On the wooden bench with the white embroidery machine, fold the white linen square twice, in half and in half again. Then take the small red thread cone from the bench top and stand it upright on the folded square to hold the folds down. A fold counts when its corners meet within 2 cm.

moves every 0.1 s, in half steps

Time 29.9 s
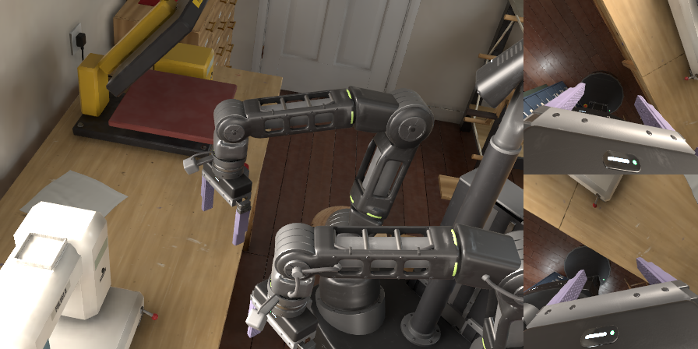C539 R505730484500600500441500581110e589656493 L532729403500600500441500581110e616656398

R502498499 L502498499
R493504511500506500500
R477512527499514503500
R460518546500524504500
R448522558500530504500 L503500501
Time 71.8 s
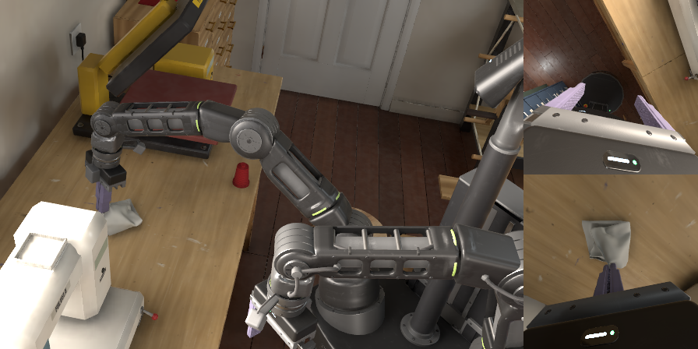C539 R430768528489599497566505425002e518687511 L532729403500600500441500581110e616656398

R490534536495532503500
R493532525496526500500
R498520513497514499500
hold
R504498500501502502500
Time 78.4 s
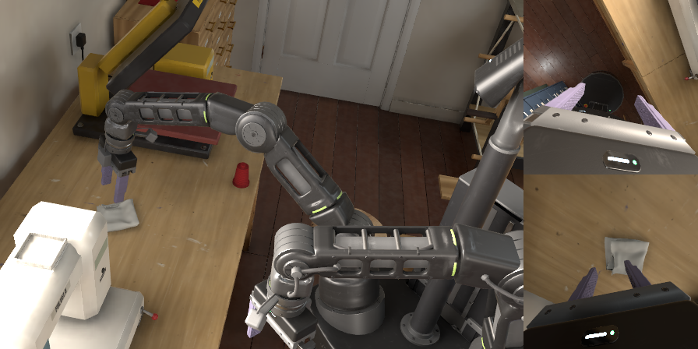C539 R436766545486599503562511422063e522684515 L532729403500600500441500581110e616656398

R580484530509468492500
R580484530509468492500
R581484532511468491500
R581484532511468491500
R580484530510470490500
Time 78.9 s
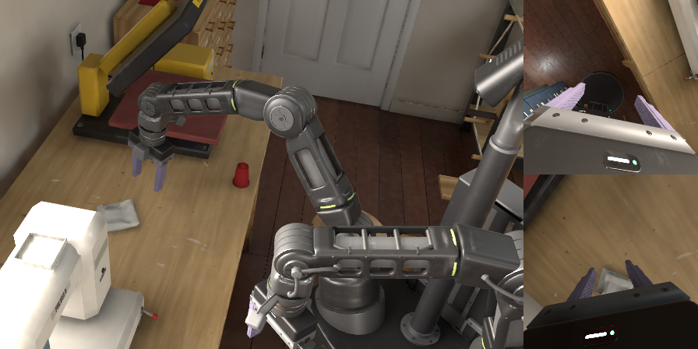C539 R457762554491599509583512446063e536672514 L532729403500600500441500581110e616656398

R580484530510470490500
R580484530510468490500
R580484530511468491500
R575486531511470491500
R572488528509470492500
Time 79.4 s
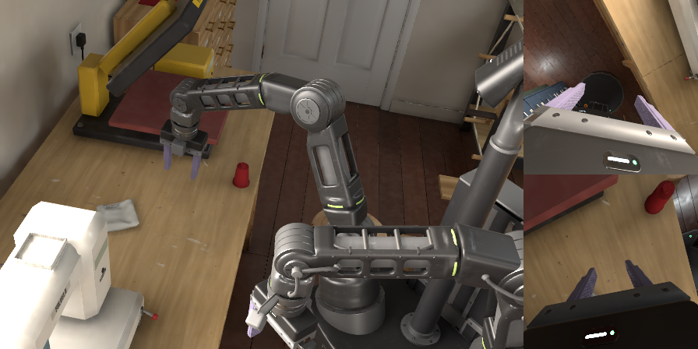C539 R478759562495598518596509475063e549664510 L532729403500600500441500581110e616656398

R566490527509470492500
R562492524510470490500
R567494524509476492500
R574496529507482496500
R580498530504484495500
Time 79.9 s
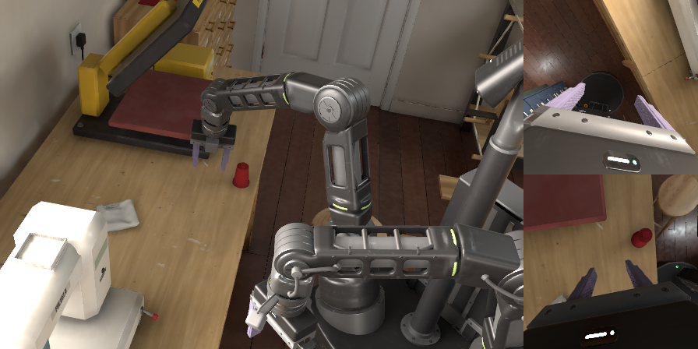C539 R497757570496597525600504499063e560659505 L532729403500600500441500581110e616656398

R582502531504484495500
R581504532505484497500e528490477
R578504531505484497500
R568504526505486497500
R552504518505488497500
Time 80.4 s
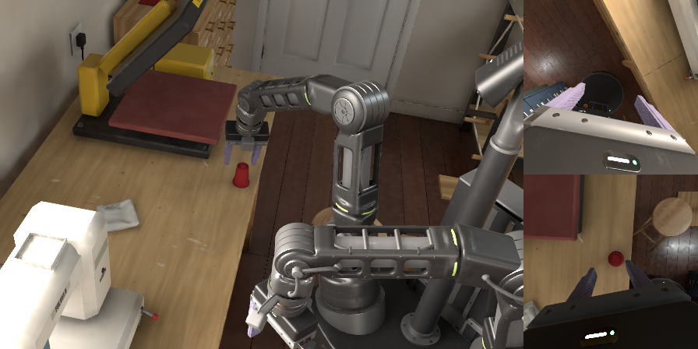C539 R517759578495596528599501514063e568656500 L532729403500600500441500581110e616656398

R531502510
R511498503502498499500
hold
hold
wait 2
R502500499
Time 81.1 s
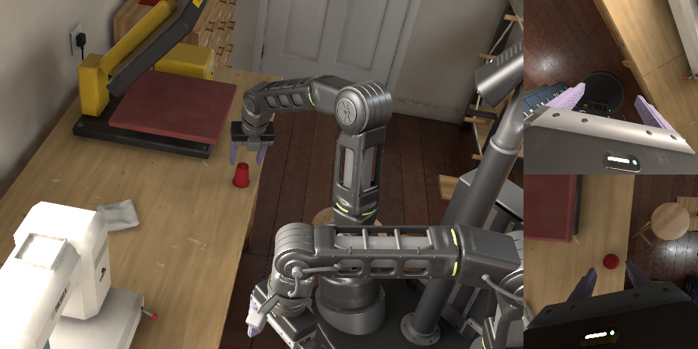C539 R519759579495595530599500516063e569656499 L532729403500600500441500581110e616656398

R501500497
hold
hold
hold
R501516506
R501534513
